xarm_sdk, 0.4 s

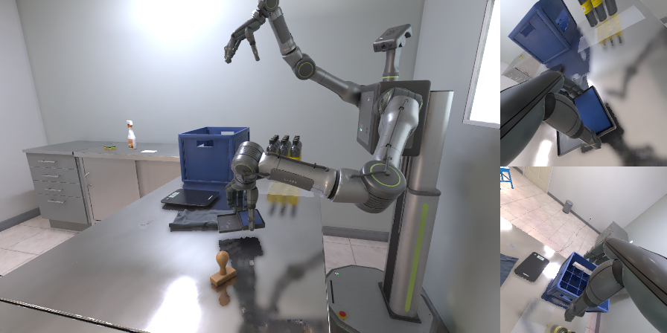R 697 139 612, 0 0 -100, 100 0 0, 114, tips 18 -13 147, 25 124 148, 5 125 149, -15 125 145, -33 123 122. L 573 557 63, 0 0 -100, -43 90 0, 105, tips 18 5 149, 25 -118 149, 5 -118 149, -15 -114 144, -33 -115 127. Camera 386 1270 426, 23 -94 -25, -97 -24 -1
right.set_servo_cartesian([696.7, 139.4, 612.2, -179.9, 0.1, 90.0])
right.set_gripper_position(850)
right.move_thumb(17.7, -12.7, 147.0)
right.move_index(25.1, 124.1, 148.4)
right.move_middle(4.7, 124.6, 149.1)
right.move_ring(-14.9, 125.1, 144.7)
right.move_little(-33.4, 122.9, 122.4)
left.set_servo_cartesian([572.9, 557.3, 62.7, -179.9, -0.1, -154.7])
left.set_gripper_position(781)
left.move_thumb(17.9, 4.9, 149.1)
left.move_index(24.6, -117.5, 149.2)
left.move_middle(4.6, -118.1, 149.2)
left.move_ring(-14.9, -113.6, 144.4)
left.move_little(-32.7, -114.6, 126.7)

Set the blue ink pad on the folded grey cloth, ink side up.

right.set_servo_cartesian([696.6, 139.5, 612.2, -179.9, 0.0, 90.0])
left.set_servo_cartesian([666.8, 497.8, 58.9, -180.0, 0.3, -163.2])
left.set_gripper_position(670)
left.move_thumb(18.3, -32.0, 151.2)
left.move_index(24.0, -94.6, 151.4)
left.move_middle(4.8, -105.1, 149.2)
left.move_ring(-14.8, -112.6, 144.5)
left.move_little(-32.6, -114.6, 126.8)
